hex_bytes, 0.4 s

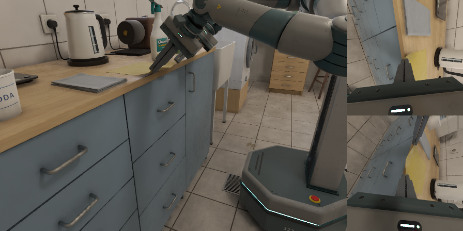R 15 156 911, -72 60 -35, -68 -71 18, 2. L -68 155 743, -64 71 29, -64 -70 30, 2. Camera 1085, -1 41 91, 100 2 0

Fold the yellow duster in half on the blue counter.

8F080363378777E801FF679580A5DD8C47EE814FED
